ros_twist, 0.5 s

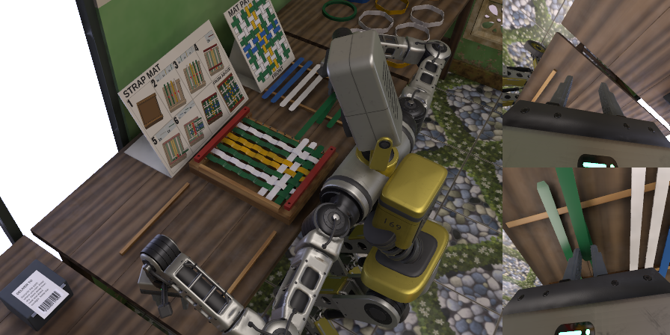R 333 -365 53, 0 0 -100, 100 2 0, 18. L 257 537 106, 0 0 -100, 88 48 0, 50. Base. Camera -202 878 1206, 38 -53 -76, -82 -58 0

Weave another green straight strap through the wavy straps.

right_twist: {linear: {x: 0.002, y: 0.020, z: 0.000}, angular: {x: 0.00, y: 0.00, z: 0.00}}
right_gripper: {position: 0.014}
left_twist: {linear: {x: 0.000, y: 0.000, z: 0.000}, angular: {x: 0.00, y: 0.00, z: 0.00}}
left_gripper: {position: 0.050}
cmd_vel: {linear: {x: 0.000, y: 0.000}, angular: {z: 0.000}}
